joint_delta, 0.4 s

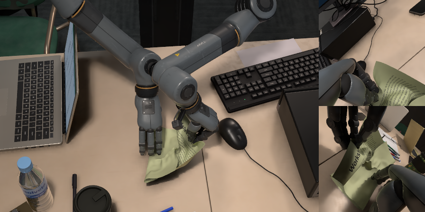R joints 86 41 -121 102 33 -47 114, 565 -57 19, -6 -2 -100, 100 4 -6, 96, tips 17 -13 122, 29 106 123, 6 107 124, -18 107 121. L joints 54 14 -54 67 38 -107 141, 618 59 68, 0 -25 -97, -1 -97 25, 0, tips 15 -38 124, 24 -49 125, 6 -49 126, -13 -48 121. Torso joints 632. Camera 1333 -57 1202, -59 1 -81, 2 100 0

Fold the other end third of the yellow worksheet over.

R499496498492517512488500t500500500i500500500m500501501r500500500 L478534515542504511468500t503483494i499508497m500506496r500500500
